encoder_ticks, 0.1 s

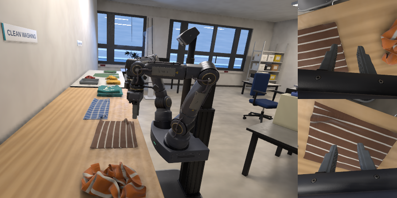R joints -32 21 20 89 -20 88 33, 344 5 1011, 1 0 -100, -38 93 0, 36. L joints -51 -5 -39 98 -23 90 -7, 347 266 1014, 0 0 -100, 34 94 0, 36. Torso joints 377. Base. Camera 457 1022 1318, -21 -94 -28, -98 20 7
1685,2288,2275,3056,1824,3044,2424,36,1468,1993,1603,3166,1790,3071,1969,36,377,0,0,2048

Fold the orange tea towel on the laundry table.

1684,2289,2276,3056,1824,3045,2425,36,1469,1993,1601,3165,1790,3071,1967,36,377,0,25,2048
